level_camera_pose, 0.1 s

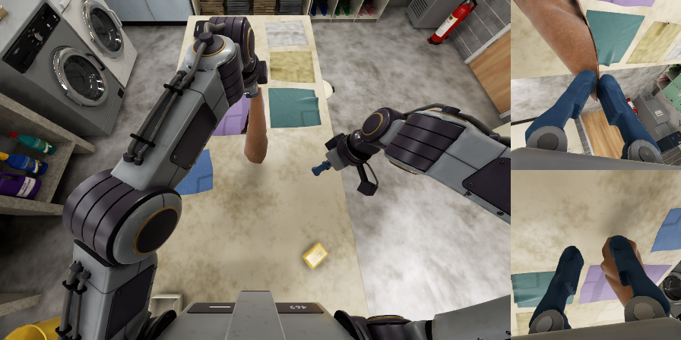R 180 419 171, -26 96 1, -83 -22 -51, 26. L -7 332 351, 18 89 42, -1 -43 90, 1. Base. Head 0 69. Camera 1529, 0 93 36, 100 0 0
R545605293474596501417478449026 L498583338518589542499457590001 B500500500 E500500

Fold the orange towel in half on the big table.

L498583338518589542499457590000
